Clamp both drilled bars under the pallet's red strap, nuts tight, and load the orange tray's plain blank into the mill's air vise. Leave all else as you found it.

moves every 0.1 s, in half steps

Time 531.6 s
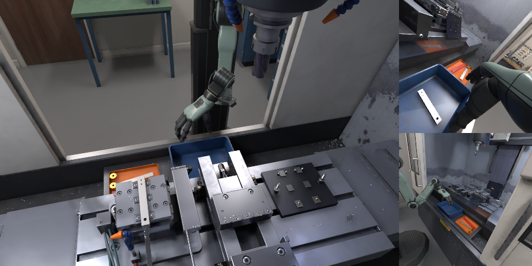C547 R500699446496599487411491456115t519487648i527625649m505626650r484626645e535711526

hold
R500496500
R500484500e500484500
R500470500e501468502
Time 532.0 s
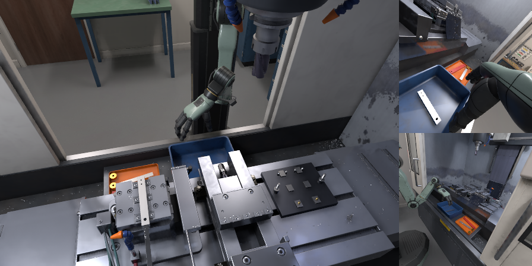C547 R500698446496599487411491456115t519487648i527625649m505626650r484626645e535710525

R500458500e499460498
R500448500e499458488
R500452500e499458491
R500460500e500460500
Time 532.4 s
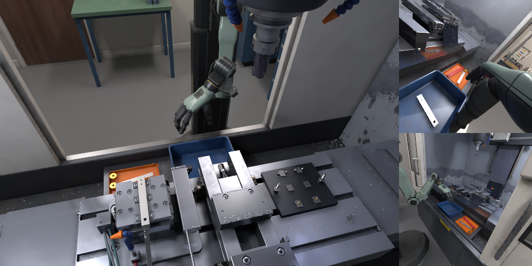C547 R500686446496599487411490456115t519487648i527625649m505626650r484626645e534700524

R500462500e501460502
R500462500e501460502
R500460500e501460502
R500460500e501460502
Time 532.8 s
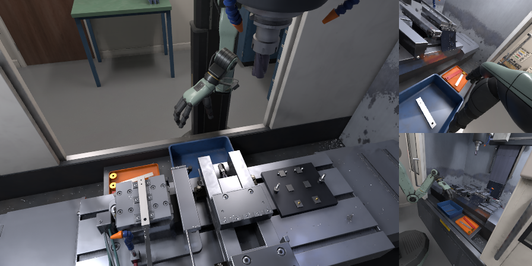C547 R500677446496599487411490456115t519487648i527625649m505626650r484626645e534691524

R500460500e501460502
R501464502e502460506
R501476502e502466513
R500490500
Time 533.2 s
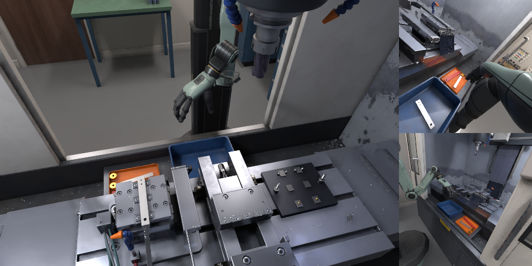C547 R500671446496599487411491456115t519487648i527625649m505626650r484626645e535683526

hold
hold
hold
hold
hold
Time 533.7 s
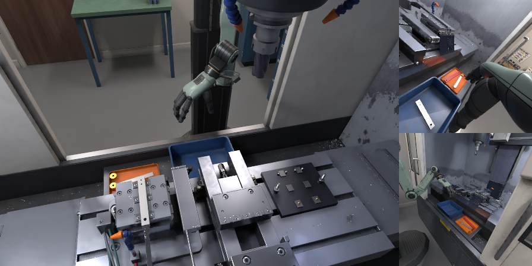C547 R500671446496599487411491456115t519487648i527625649m505626650r484626645e535682526

B500500497
B500500493
B500500487
B500500482
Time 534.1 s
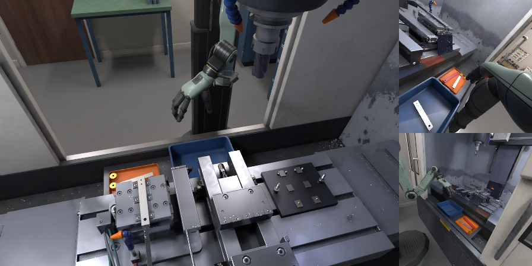C547 R499671446496599487410490457115t519487648i527625649m505626650r484626645e534682526

B500500477
B500500473
B500500468
R498500501 B500500464
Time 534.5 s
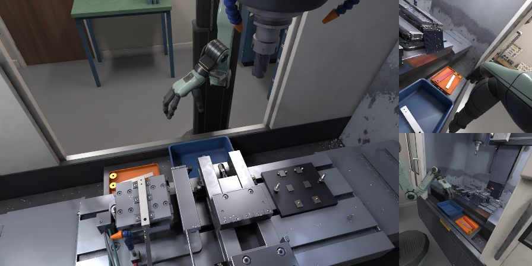C547 R488671450494599488407490465115t519487648i527625649m505626650r484626645e530682526

B500500459
B500500455
B500500452
B500500448
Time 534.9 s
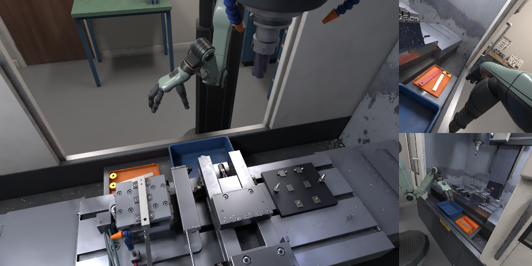C547 R472671457493599489403491478115t519487648i527625649m505626650r484626645e524683527

B500500444
B500500442
B500500440
B500500437
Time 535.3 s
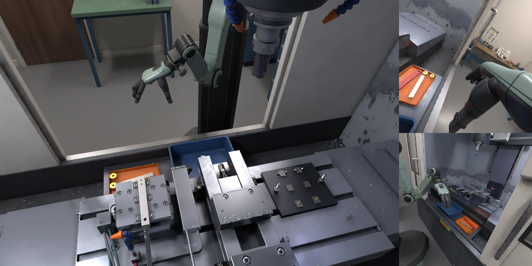C547 R453671470491599490401491496115t519487648i527625649m505626650r484626645e517683529

B500500435
R498500501 B500500433
B500500432
B500500432
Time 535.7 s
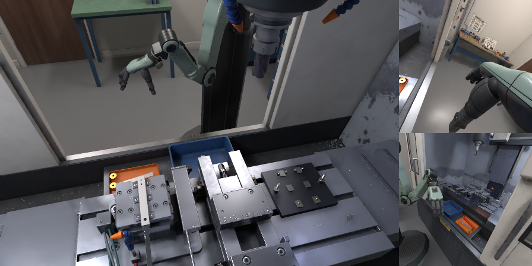C547 R434671488489599492402491517115t519487648i527625649m505626650r484626645e509682533

B500500432
B500500431
B500500431
B500500432
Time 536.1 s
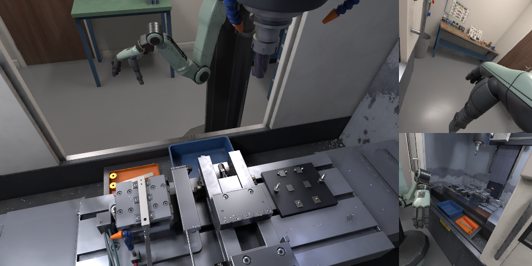C547 R420671511488599495408491537115t519487648i527625649m505626650r484626645e502683539

B500500434
B500500435
B500500436
B500500439
